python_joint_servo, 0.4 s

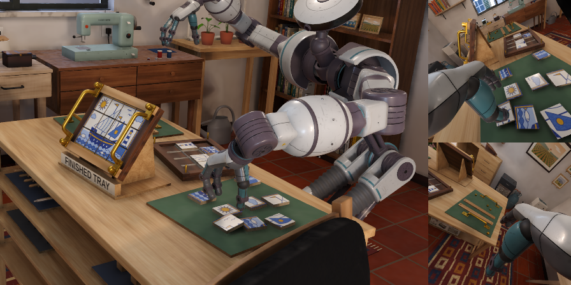R joints 13 91 57 123 95 -85 24, 560 -430 295, 0 -1 -100, 98 20 0, 119, tips 21 -14 152, 30 130 154, 6 130 155. L joints 135 63 -103 53 136 -89 -76, 766 600 81, -15 -9 -98, -37 93 -2, 67, tips 21 -14 153, 30 -102 155, 6 -102 155. Torso joints 282. Base. Camera 1341 1846 693, -37 -87 -32, -93 36 8
right.servo_j([0.233, 1.590, 1.003, 2.145, 1.663, -1.475, 0.416])
right.gripper.move(0.119)
right.move_thumb(0.021, -0.014, 0.152)
right.move_index(0.030, 0.130, 0.154)
right.move_middle(0.006, 0.130, 0.155)
left.servo_j([2.357, 1.095, -1.796, 0.926, 2.367, -1.559, -1.323])
left.gripper.move(0.067)
left.move_thumb(0.021, -0.014, 0.153)
left.move_index(0.030, -0.102, 0.155)
left.move_middle(0.006, -0.102, 0.155)
torso.move(0.282)
base.move(0.000, 0.000, 0.000)

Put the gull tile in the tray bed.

right.servo_j([0.239, 1.594, 1.008, 2.141, 1.670, -1.481, 0.416])
right.move_thumb(0.021, -0.013, 0.152)
left.servo_j([2.348, 1.025, -1.848, 0.774, 2.391, -1.648, -1.458])
torso.move(0.278)
